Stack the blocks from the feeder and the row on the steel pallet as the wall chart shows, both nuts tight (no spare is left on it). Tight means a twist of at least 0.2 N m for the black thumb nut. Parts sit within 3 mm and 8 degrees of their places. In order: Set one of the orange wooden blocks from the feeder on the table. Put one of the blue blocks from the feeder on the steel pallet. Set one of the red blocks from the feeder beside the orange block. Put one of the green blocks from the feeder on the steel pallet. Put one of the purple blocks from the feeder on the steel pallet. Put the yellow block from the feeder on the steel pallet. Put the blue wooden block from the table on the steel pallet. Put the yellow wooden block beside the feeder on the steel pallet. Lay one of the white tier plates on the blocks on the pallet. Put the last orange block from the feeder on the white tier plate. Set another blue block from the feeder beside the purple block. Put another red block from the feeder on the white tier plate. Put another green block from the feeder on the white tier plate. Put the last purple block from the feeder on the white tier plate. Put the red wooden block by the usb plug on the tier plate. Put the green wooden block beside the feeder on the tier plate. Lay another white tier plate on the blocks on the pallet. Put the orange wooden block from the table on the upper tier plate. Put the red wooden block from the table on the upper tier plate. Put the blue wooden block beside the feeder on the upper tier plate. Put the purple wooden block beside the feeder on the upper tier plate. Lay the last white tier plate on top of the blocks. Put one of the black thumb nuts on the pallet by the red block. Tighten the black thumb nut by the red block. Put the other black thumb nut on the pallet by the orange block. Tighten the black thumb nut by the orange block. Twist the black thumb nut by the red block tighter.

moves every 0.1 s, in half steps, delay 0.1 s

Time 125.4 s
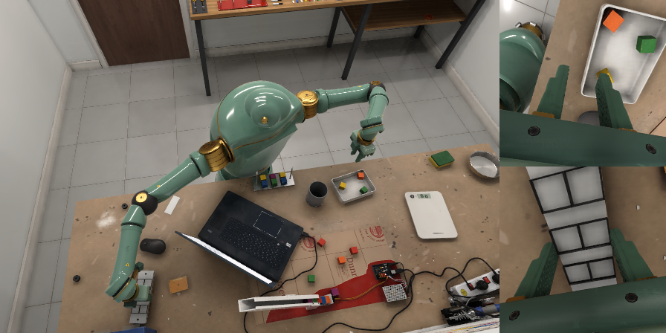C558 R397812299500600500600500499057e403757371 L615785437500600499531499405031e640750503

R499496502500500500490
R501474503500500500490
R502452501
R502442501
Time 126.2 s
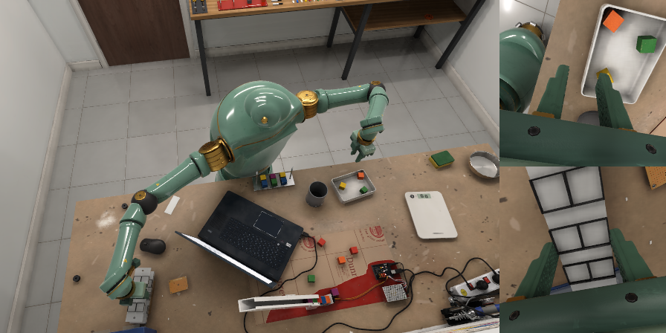C558 R397801299500600500600500499057e403755371 L615785437500600499531499405031e640750503

hold
R500476500
R500450500
R504428500500498500500
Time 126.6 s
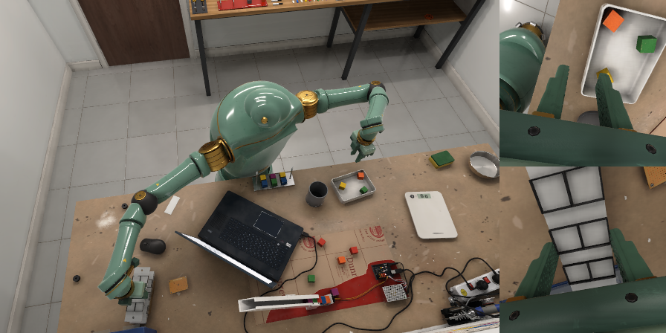C558 R397797299500600500600500499057e404755371 L615785437500600499531499405031e640751503

R513418500500492500500
R534414503502482501500
R559416507502472501500
R576422509500466500500
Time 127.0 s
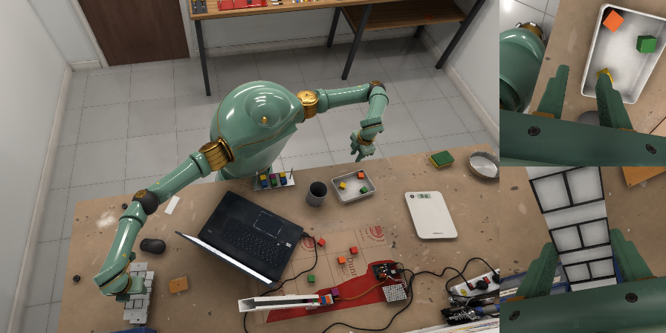C558 R402781300500600500600500508057e406749368 L615785437500600499531499405031e640750503

R584430510500464500500
R589438510502464501500
R594442509503466499500
R596442509501466498500
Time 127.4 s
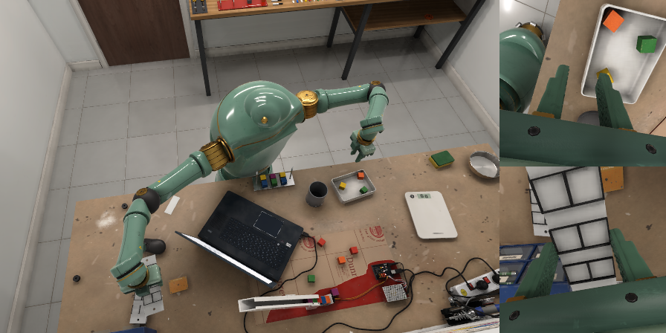C558 R420766302499600500594501533057e409743366 L615785437500600499531499405031e640750503

R595444511500466500500e529450492
R594446518500466500500e527452495
R594448526501466498500e527456495
R596452536501464498500e522462500
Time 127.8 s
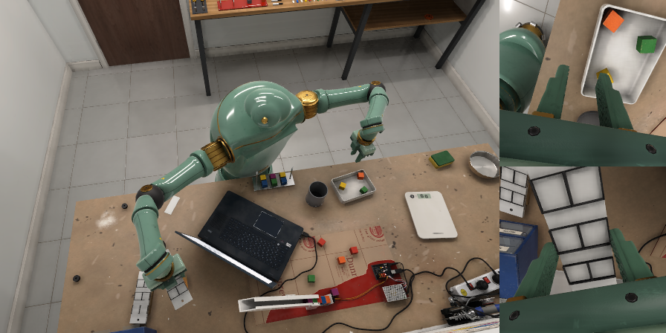C558 R440755305499600500583500555057e415734364 L615785437500600499531499405031e640751503

R594460544500466500500e520466501
R591464554500466500500
R587468563501466498500
R583472572501466498500
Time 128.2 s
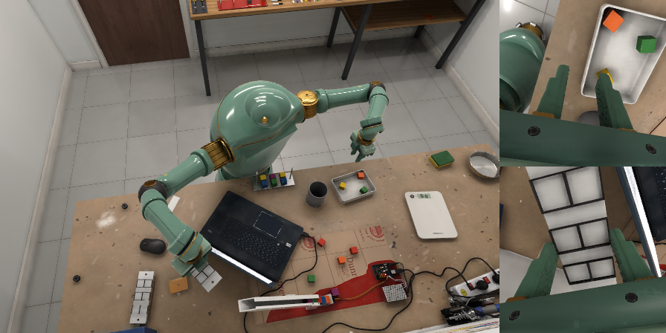C558 R459747314499600499567501575057e419727364 L615785437500600499531499405031e640750503

R576478580503466499500
R570486588503464499500
R563494594501464498500
R554504598501466498500
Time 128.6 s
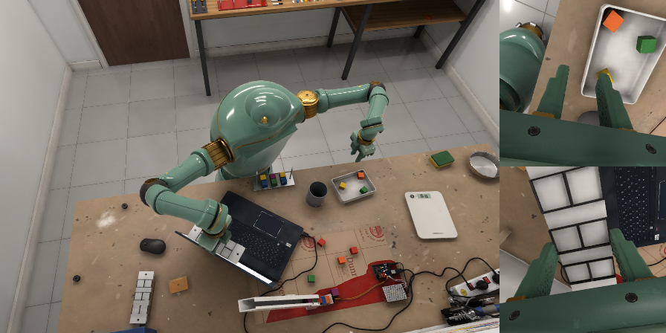C558 R475743332499600499546501589057e421724364 L615785437500600499531499405031e640750503

R549510600503466499500
R547516599503466499500
R546522596503466499500
R541530587503468499500
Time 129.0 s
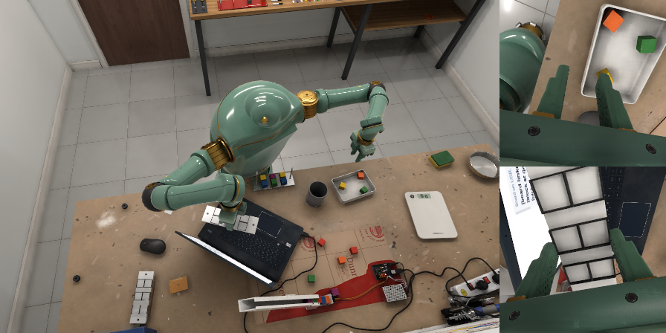C558 R485745352500600499522501597057e423726362 L615785437500600499531499405031e640750503

R537536579503470499500e527516478
R527542558503476499500
R517542537503484499500
R507526517503492499500
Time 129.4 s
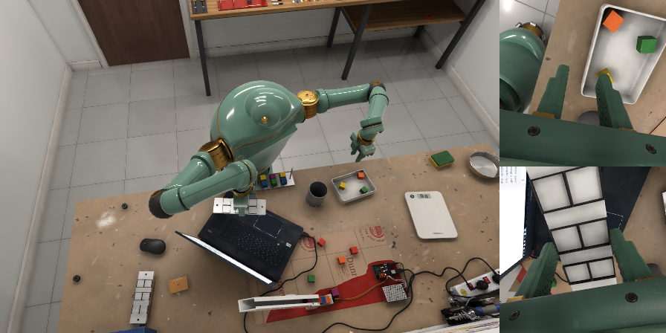C558 R492753366499600500503500600057e428730357 L616785437500600499531499405031e640750503

hold
R499500502
hold
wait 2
B500501497
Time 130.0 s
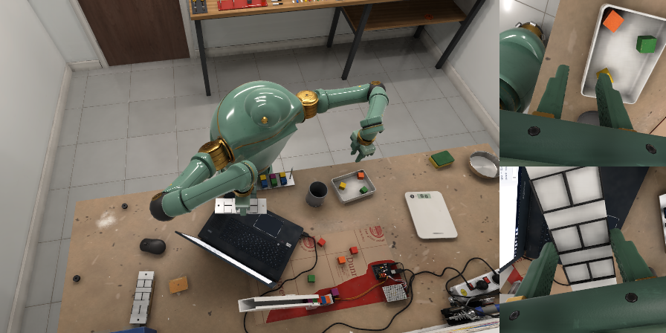C558 R492756368500600501501499600057e428732356 L615785437500600499531499405031e640750503

B501506488
B503513474
B504519459
B505524448
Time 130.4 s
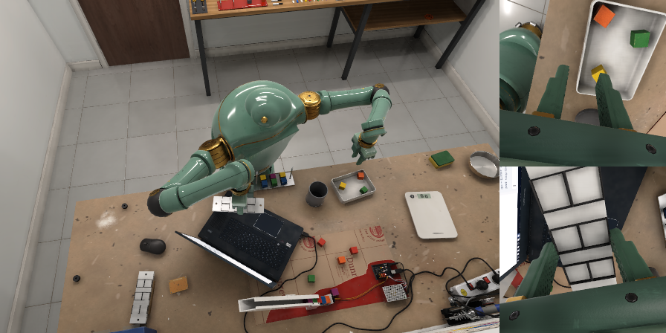C558 R490756369500600501506499600057e426732360 L616785432500600499526499404031e643750498

B506529437
B508533430
B508535426
B508536423
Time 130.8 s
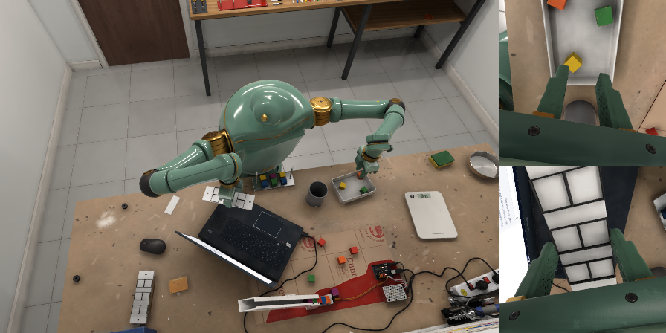C558 R480756376500600500525500597057e416732378 L616785414500600499507499400031e654750476

B508534426
B508533429
B507530437
B506526445
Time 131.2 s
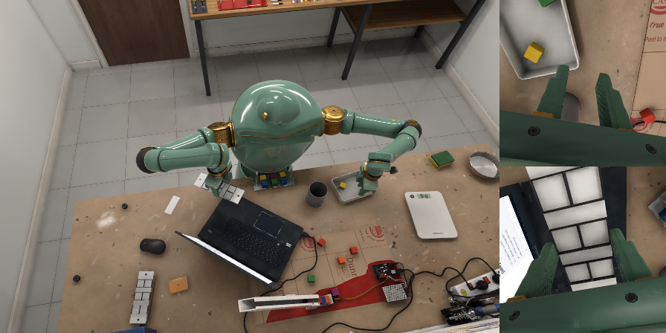C558 R471756386500600501545499589057e409732402 L612785395500600499486499401031e662750446

B504520458
B503514470
B501507485
B500504491
